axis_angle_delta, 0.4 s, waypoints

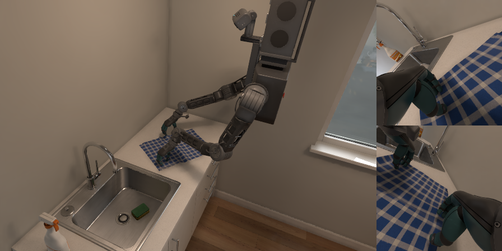R 605 -19 963, 0 -1 -100, 62 78 -1, 50, tips 15 15 124, 21 79 125, 4 79 125, -13 79 122. L 516 240 926, -4 3 -100, -59 -81 0, 30, tips 14 -24 125, 21 -69 125, 4 -69 125, -12 -70 122. Base. Camera -75 1363 2060, 30 -78 -55, -91 -40 6

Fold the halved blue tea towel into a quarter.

right position: 0.0 0.0 0.0; rotation: -0.51 -0.44 -0.74 0.2; gripper: 5.0; thumb: 0.0 0.0 0.0; index: 0.0 -0.1 0.0; middle: 0.0 -0.1 0.0; ring: 0.0 0.0 0.0
left position: -0.1 0.0 -0.2; rotation: -0.38 0.31 -0.87 0.7; gripper: 1.8; thumb: 0.1 -0.7 0.0; index: 0.0 0.5 0.0; middle: 0.0 0.7 0.0; ring: 0.0 0.8 0.0
base: 0.0 0.0 0.0
